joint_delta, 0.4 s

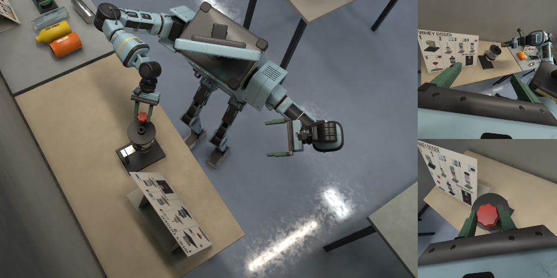R joints 146 39 -101 124 -105 64 68, 505 -78 321, 63 29 -72, 41 -91 0, 45. L joints 41 81 46 105 -46 93 -3, 335 414 508, 50 -75 -45, -75 -63 22, 110. Torso joints 417. Base. Camera 1034 504 1836, -38 -18 -91, -60 79 9

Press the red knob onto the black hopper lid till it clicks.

R483467487446486477485487 L500501500500501500500500 B500500500
